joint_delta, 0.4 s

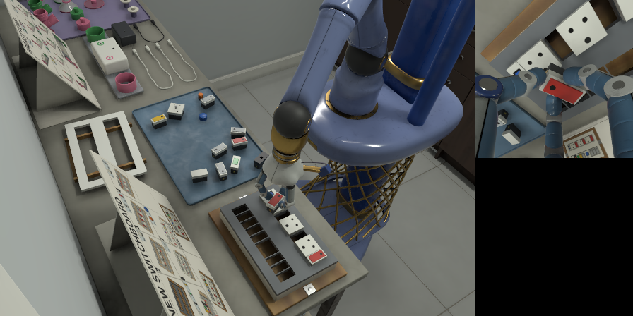R joints -20 28 8 101 -4 51 9, 469 211 116, -1 0 -100, 93 37 -1, 22, tips 0 -17 146, 16 10 146, -17 10 146. Torso joints 523. Base. Camera 891 678 927, -36 -57 -74, -87 49 5

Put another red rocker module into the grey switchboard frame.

R409529473458517511709486t500505497i491496496m510496496 B500500500
